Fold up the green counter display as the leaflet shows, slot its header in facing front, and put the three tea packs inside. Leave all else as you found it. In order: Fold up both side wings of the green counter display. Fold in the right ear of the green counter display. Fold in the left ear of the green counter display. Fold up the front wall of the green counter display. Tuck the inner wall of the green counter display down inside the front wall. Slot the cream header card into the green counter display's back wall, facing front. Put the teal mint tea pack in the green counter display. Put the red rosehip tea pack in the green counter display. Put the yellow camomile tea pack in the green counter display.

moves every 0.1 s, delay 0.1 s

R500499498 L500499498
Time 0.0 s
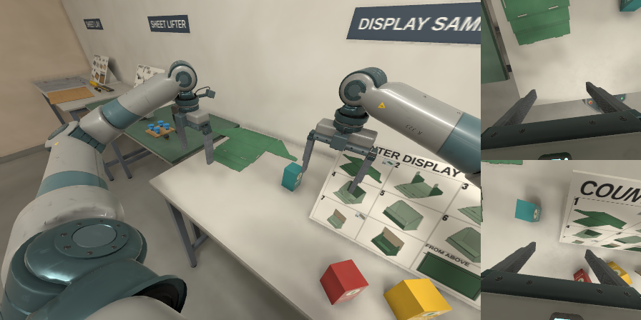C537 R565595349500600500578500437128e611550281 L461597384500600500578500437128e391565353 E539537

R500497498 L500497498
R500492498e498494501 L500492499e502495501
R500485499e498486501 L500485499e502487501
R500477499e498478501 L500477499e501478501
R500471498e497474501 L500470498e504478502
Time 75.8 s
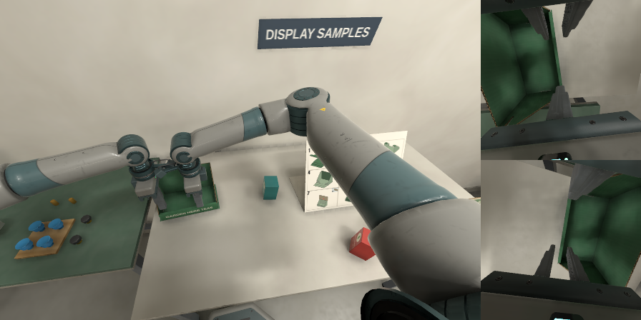C545 R464649344500600500476500597030e543559350 L428649336503600494524494403000e361574289 E489545

R556466496499501500500e555474503 L466475461502501495500
R559469497 L463479460502500495500
R560471498 L462482460503500494500
R562475498 L462487459503500493500
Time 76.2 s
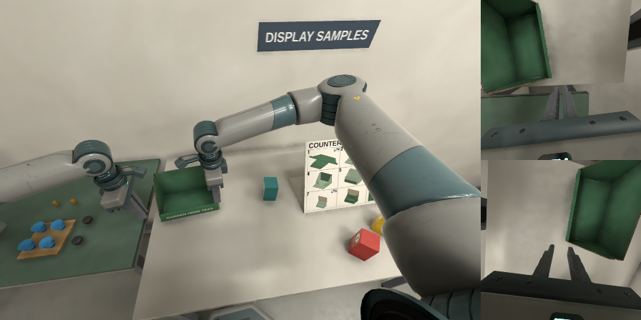C545 R481640343499600500477500597034e561552352 L416643325509600498524496403024e348570272 E489545

R563476498500501499500 L462489459503500492500
R564480498 L462487459503500493500
R565485497 L462484459503500494500
R566490498e563493479 L463480460503500494500e486486427
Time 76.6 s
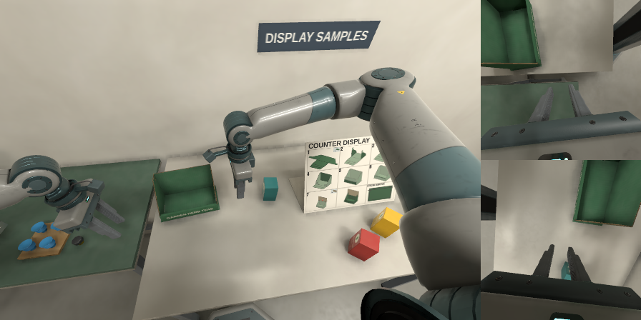C545 R502632343500600500477500597034e583547349 L403639311518598502523498403040e338566248 E489545

R567495498499501499500e565494475 L465478462503500494500
R567497498 L470479467503500495500
R566498498 L477482475502500496500
R566499498500501500500 L487489485
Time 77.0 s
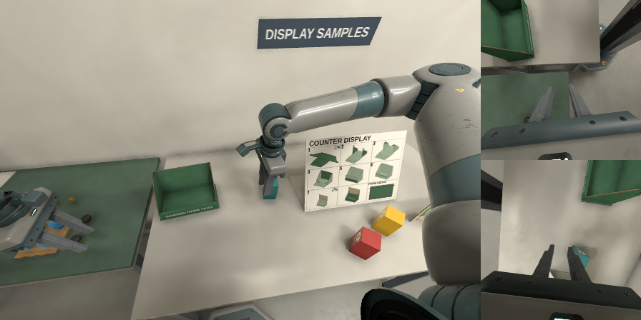C545 R524628343500600500478500598034e605542341 L391630299524597506523500403040e334558223 E489545

R567501498 L494495493
R567500498
R567500498500501499500e556504454
R567499497e552504451
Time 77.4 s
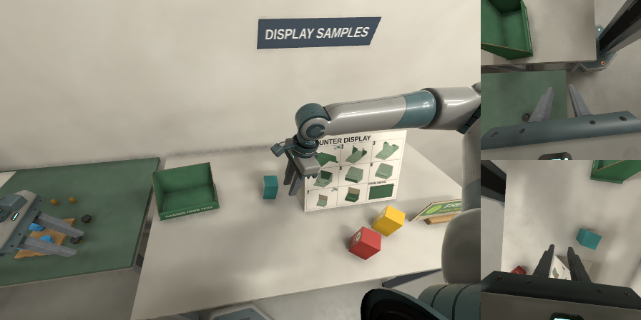C545 R546628342499600500479500598034e626544328 L388628297526596506523500403040e334556216 E489545

R566499497500501499500e548505449
R566500497e546508446
R566500497500501499500e542510445
R566499498e537510445
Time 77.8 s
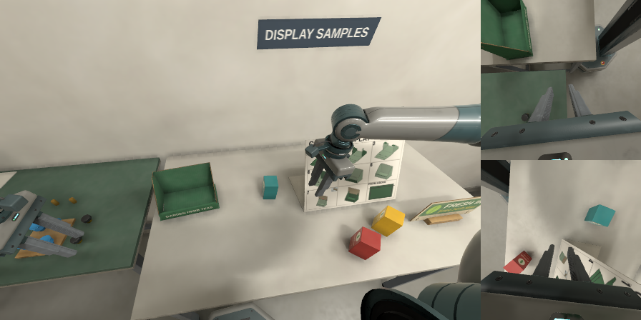C545 R568628342500600500480500598034e643546311 L388628297525597506523500403040e334556217 E489545

R566500498500501499500
R566500498
R566500497500501499500
R566499497
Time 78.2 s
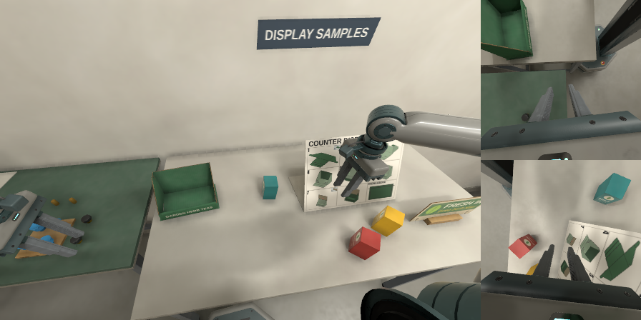C545 R590628341500600500481500598034e655550291 L388628297525597506523500403040e333557217 E489545

R566499497500501499500
R565499497500501500500
R566500497
R566499497500501499500
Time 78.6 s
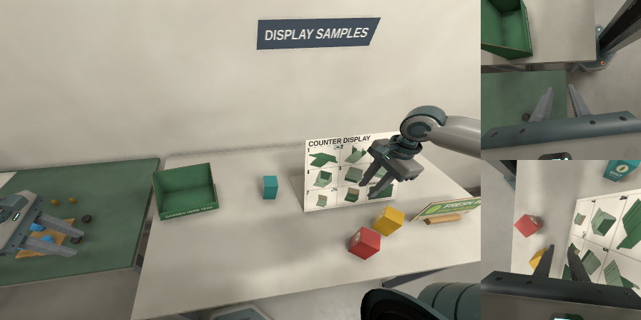C545 R612628341499600500482500598034e661554274 L388628297525597506523500403040e333557217 E489545

R566499497500501499500e505510467
R565499498
R565499498501501499500
R565500498
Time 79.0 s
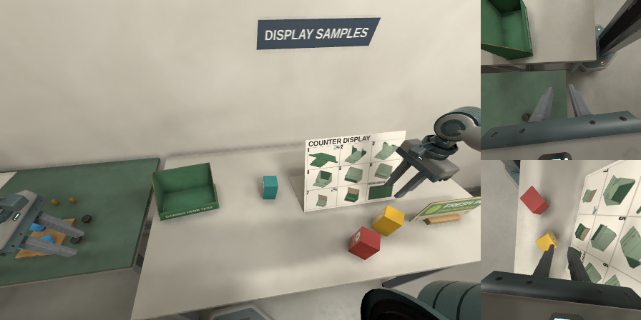C545 R634628340499600499483501598034e664558262 L388629297525597506523500403040e333557217 E489545

R565499497500501499500
R566499497500501499500
R566500497e500505492
R566501498
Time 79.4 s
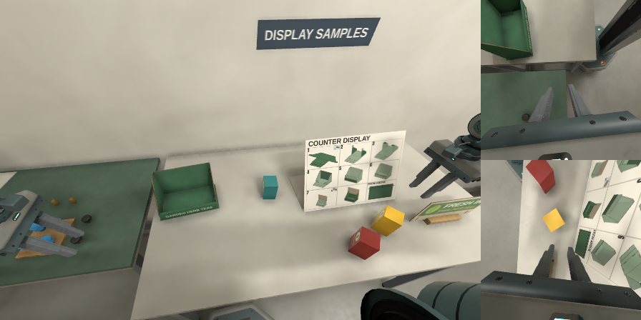C545 R656628340499600499484501599034e665559256 L388629297525597506523500403040e333557217 E489545

R565502498501501499500
R565504498
R565506498
R564507498500501499500
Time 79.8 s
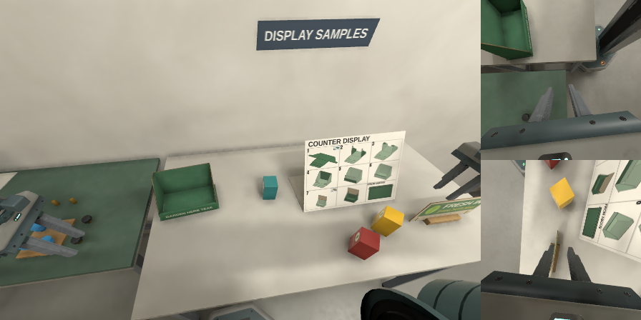C545 R678630339499600500485500599034e665560255 L388629297525597506523500403040e333557217 E489545

R562508499
R554508498500501498500
R542506499
R525503499
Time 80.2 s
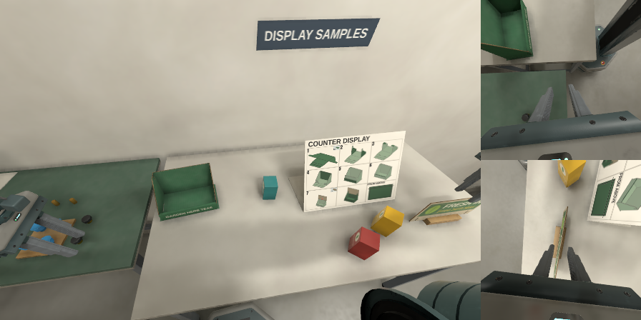C545 R697633338499600499485500599034e664558260 L388629297525597506523500403040e333557217 E489545

hold
R503499499
hold
hold
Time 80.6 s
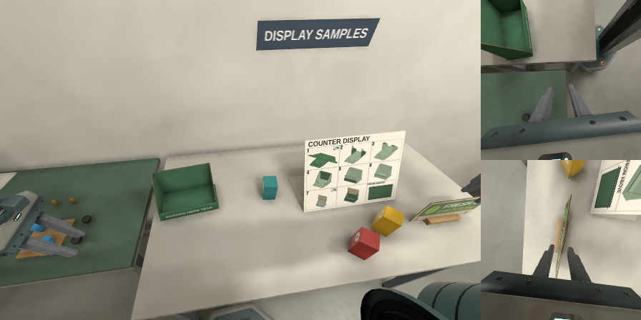C545 R702634338500600500486500599034e664557263 L388629297525597506523500403040e333557217 E489545

hold
hold
R498499499 L498500498
hold
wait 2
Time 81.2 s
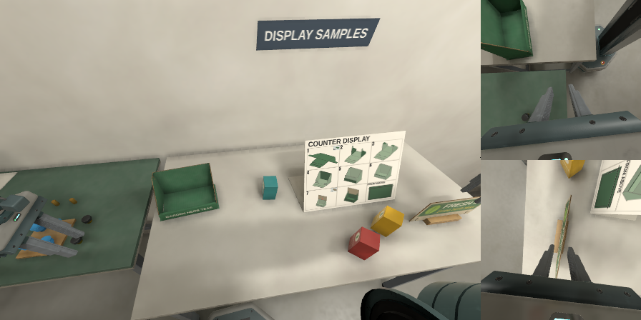C545 R702634338500600500486500599034e664557263 L388629297525597506523500403040e333557217 E489545

hold
R500506500499501500494
R500514500
R500526500498501500494
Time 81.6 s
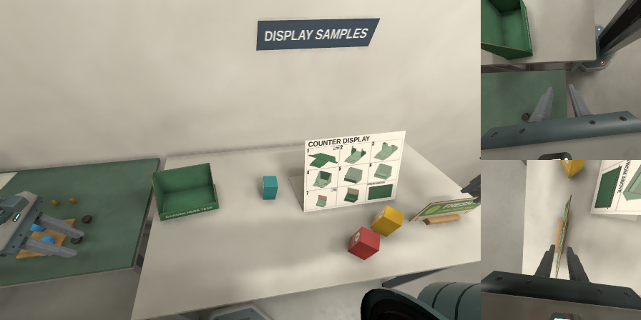C545 R702635339500600499486501599028e664557263 L388629297525597506523500403040e333557217 E489545

R500533500
R500533500499500500494
R500527499
R500516499
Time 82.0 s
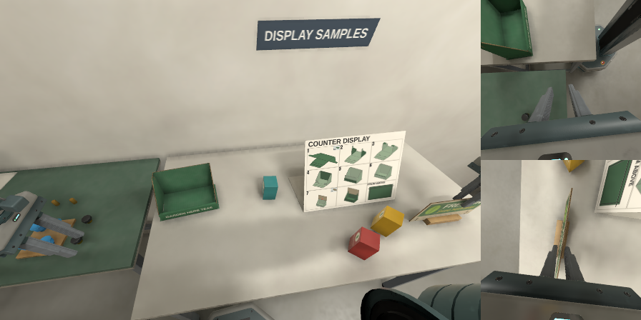C545 R702646339500600497487503599018e663557268 L388629297525597506523500403040e333557217 E489545

hold
hold
hold
R499498499500500500494
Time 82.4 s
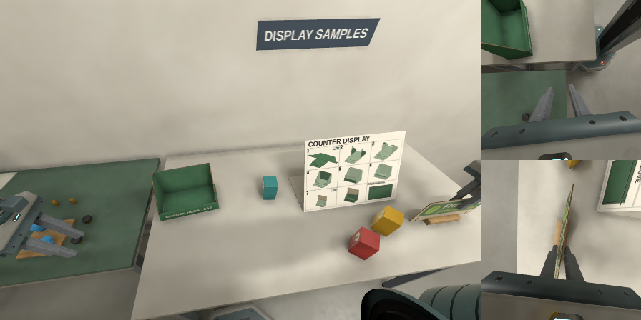C545 R702649339500600497486503599018e662557269 L388629297525597506523500403040e333557217 E489545

hold
R499498499500500500496
hold
R499499499501500499497
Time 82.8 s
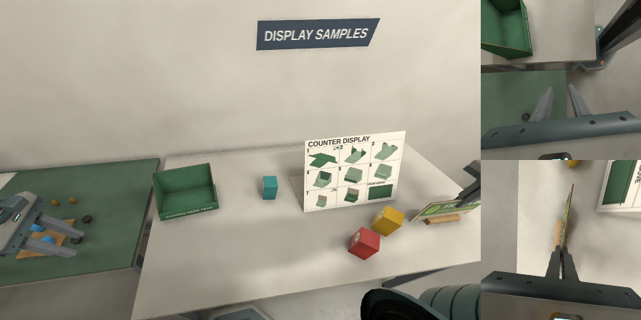C545 R702649339500600497486503599006e662557269 L388629297525597506523500403040e333557217 E489545

hold
hold
hold
R500489500
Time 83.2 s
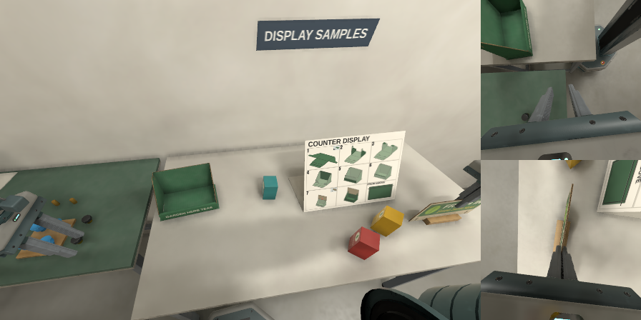C545 R702649339501600497487503599002e663557269 L388629297525597506523500403040e333557217 E489545

R498477500501500500504e502503492
R489461501e503504485
R478450502
R467446502501499500500
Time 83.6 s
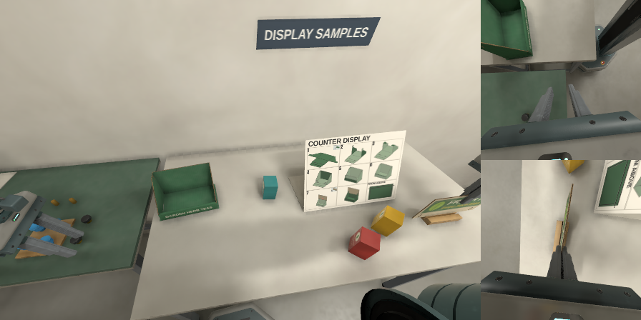C545 R700641339501600498487502599002e663557266 L388629297525597506523500403040e333557217 E489545

R460447502
R456449503
R455450504
R454451504
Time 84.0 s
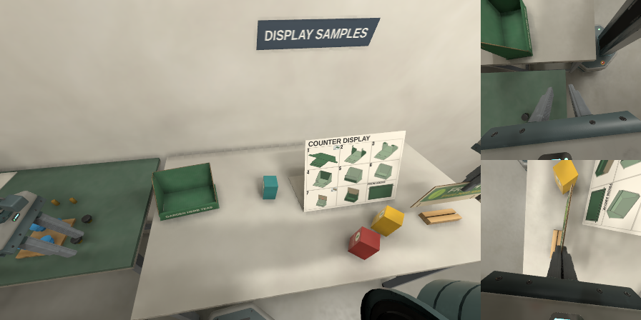C545 R688623341502600499486502599002e664558260 L388629297525597506523500403040e333557217 E489545

R454451503
R451453503
R449456504499499501500
R445463505
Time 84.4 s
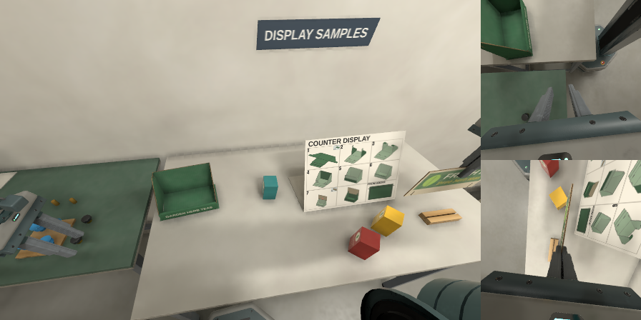C545 R672608343502600499486502599002e664557260 L388629297525597506523500403040e333557217 E489545

R441469505
R438478505500499501500
R435485505
R434492506
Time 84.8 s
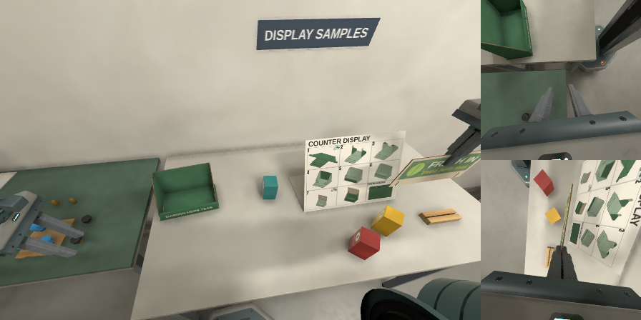C545 R653598345502600499485501599002e664555264 L388629297525597506523500403040e333557217 E489545

R433496506
R433499506499499501500
R433500506
R432500506
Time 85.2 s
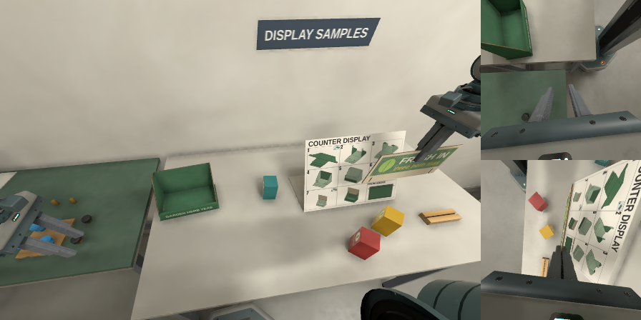C545 R631597347502600499484502599002e662552271 L388629297525597506523500403040e333557217 E489545

R433500506500499501500e487487535
R433499506e486485536
R434499506
R434499505
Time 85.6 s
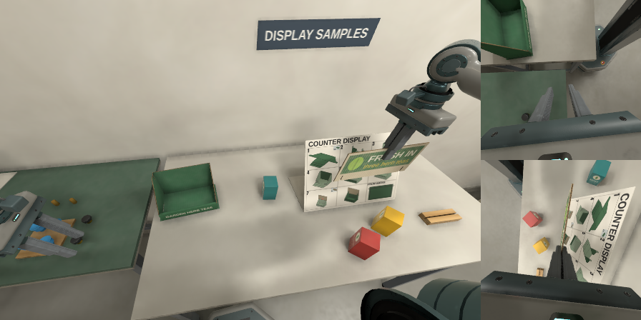C545 R609597350501600499483502599002e658548283 L388629297525597506523500403040e333556217 E489545

R434499506500499501500
R434499506
R434499506e471483546
R434499506e468483546
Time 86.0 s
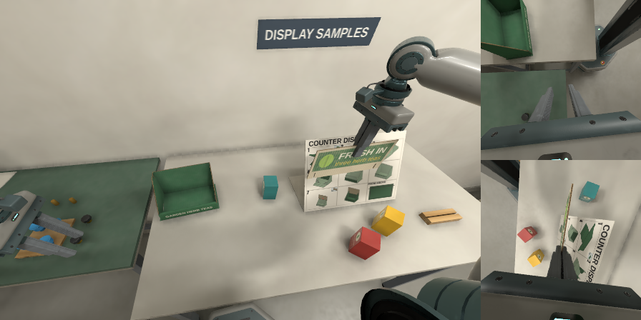C545 R587596353501600499482502598002e651543297 L388628297525597506523500403040e333556217 E489545

R434500506500499501500e465484546
R435500506e462485545
R435499506e457484545
R435499506
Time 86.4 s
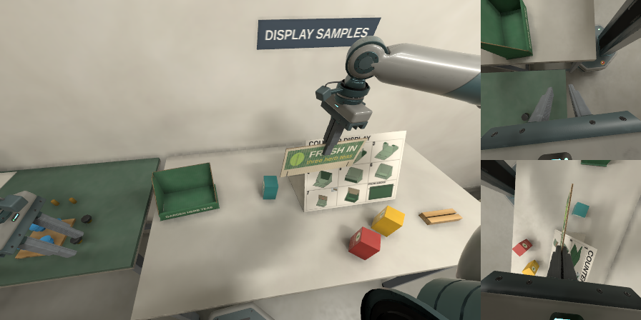C545 R565597355501600498481502598002e640537313 L388629297525597506523500403040e333556216 E489545

R435499506501499501500
R435499506
R435499506
R435499506e443491536
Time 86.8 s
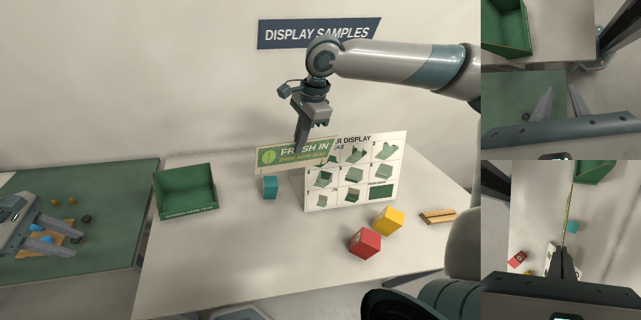C545 R543597358501600499481501598002e624533327 L388629297525597506523500403040e334556216 E489545

R435499507e441490533
R435499507500499501500e439491530
R435499506e439494527
R436500506501499501500e438497524
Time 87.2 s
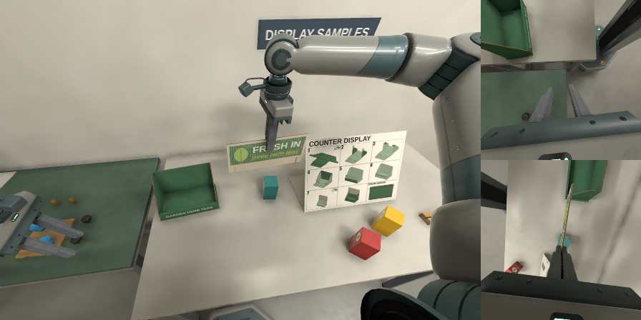C545 R521597360501600499480502598002e605529338 L388629297525597506523500403040e334556216 E489545

R436499506e439496520
R436499506501499501500
R436499506
R435500506
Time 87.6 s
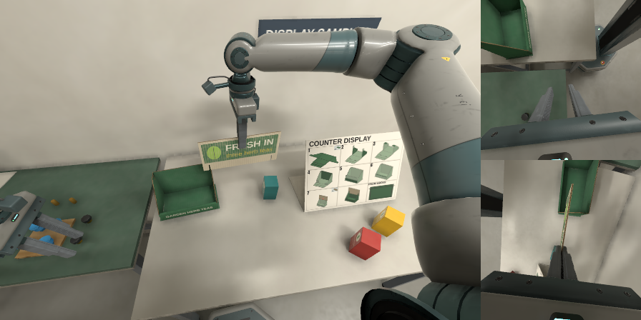C545 R499597363501600499479501598002e585528346 L388629296525597506523500403040e334556216 E489545

R436501507501499501500
R436504507e434503505
R437507506e433504502
R437511506
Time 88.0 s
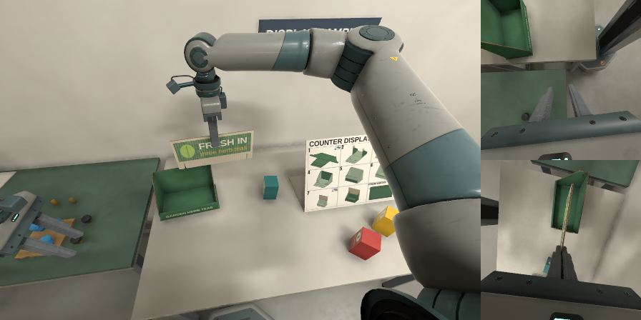C545 R477597365501600499478501598002e563528349 L388629296525597506523500403040e334556216 E489545

R438514506501499501500
R439518506
R442520506
R451519505e444516490
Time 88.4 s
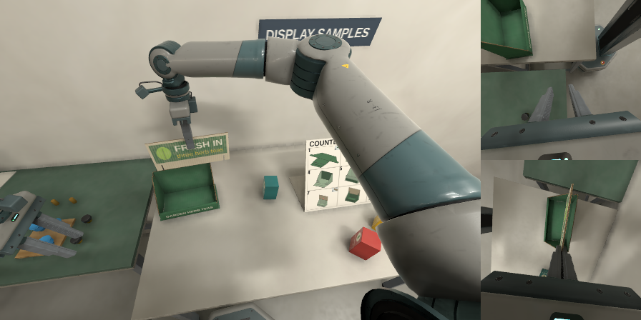C545 R456603368501600498477502597002e541532349 L388629296525597506523500403040e334556216 E489545

R462515504
R478509502
L502499499
hold
